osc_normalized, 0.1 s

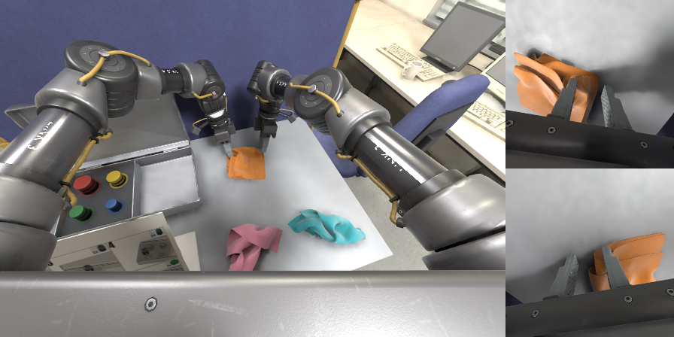R 611 -39 27, -23 12 -97, -96 -17 21, 36. L 589 88 26, -17 -19 -97, 96 17 -21, 36. Base. Head 0 56. Camera 122 0 600, 56 0 -83, 0 -100 0

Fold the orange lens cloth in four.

[-0.001, 0.000, 0.037, 0.000, 0.000, 0.000, 0.35, 0.002, 0.002, 0.036, 0.000, 0.000, 0.000, 0.35, 0.000, 0.000, 0.000, 0.000, 0.000]
